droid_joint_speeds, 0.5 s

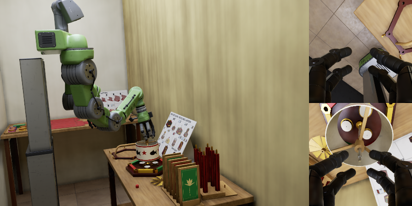R joints -46 14 31 70 108 143 103, 470 116 203, 22 -12 -97, 49 87 0, 34, tips 19 -27 147, 18 23 147, -18 19 147, -18 -17 147. L joints 70 -17 79 45 128 137 -167, 223 592 200, -1 0 -100, 71 -71 0, 30, tips 18 23 147, 18 -23 147, -18 -23 147, -18 23 147. Torso joints 759. Base. Camera -19 -1558 642, 30 94 -14, 95 -31 -6

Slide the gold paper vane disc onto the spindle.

[0.36, -0.05, 0.19, -0.12, 0.28, 0.12, -0.87, 0.71, 0.000, 0.008, 0.000, 0.000, 0.000, 0.000, 0.000, 0.000, 0.000, 0.000, 0.000, 0.000, 0.00, 0.00, 0.00, 0.00, 0.00, 0.00, 0.00, 0.76, 0.000, 0.000, 0.000, 0.000, 0.000, 0.000, 0.000, 0.000, 0.000, 0.000, 0.000, 0.000, 0.000, 0.000, 0.000, 0.000]
